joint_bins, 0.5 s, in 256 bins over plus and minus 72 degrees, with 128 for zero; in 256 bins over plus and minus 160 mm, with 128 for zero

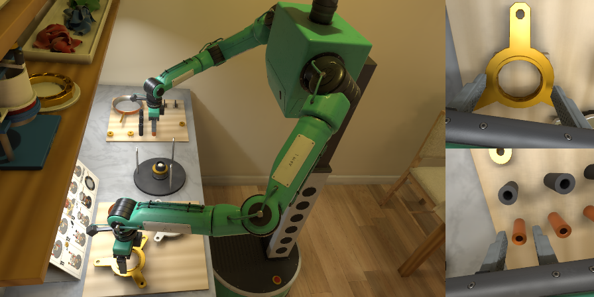R joints 35 38 -57 86 50 -80 39, 562 -267 60, 0 0 -100, 0 -100 0, 36. L joints 41 39 -52 65 56 -77 7, 640 396 61, 0 0 -100, -18 -98 0, 92. Torso joints 901. Base. Camera 562 965 1015, -21 -73 -65, -98 15 14

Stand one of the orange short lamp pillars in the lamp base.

128 128 128 128 128 128 128 72 128 128 128 128 128 128 128 214 128 128 128 128
